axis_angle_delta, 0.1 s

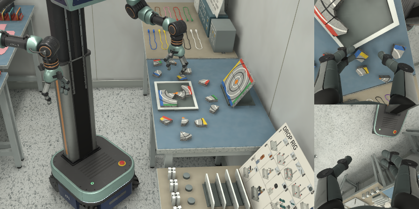R 236 -321 164, 0 2 -100, -19 98 2, 70, tips 0 -44 146, 12 43 147, -12 43 147. L 351 327 83, 2 1 -100, -96 -27 -2, 54, tips 0 36 145, 12 -35 147, -12 -35 147. Base. Camera 1447 -1023 1111, -54 60 -59, 73 69 4

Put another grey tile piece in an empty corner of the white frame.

right position: 0.0 0.0 0.0; gripper: 7.1; thumb: 0.0 0.0 0.0; index: 0.0 0.0 0.0; middle: 0.0 0.0 0.0
left position: 0.0 0.4 -0.3; rotation: 0.01 0.01 1.00 4.0; gripper: 5.4; thumb: 0.0 0.1 0.0; index: 0.0 0.0 0.0; middle: 0.0 0.0 0.0
base: 0.0 0.0 0.0
